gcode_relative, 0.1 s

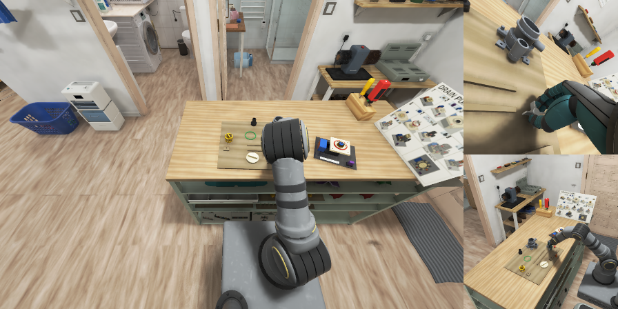R 532 -132 26, 0 0 -100, 76 -65 0, 12, tips 13 28 104, 19 52 105, 5 52 105. Base. Head 0 53. Camera 14 159 678, 60 0 -80, 0 -100 0

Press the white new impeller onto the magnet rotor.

G91 G1 X0.0 Y-0.2 Z6.1 A0.0 B0.0 C0.0 S0.0
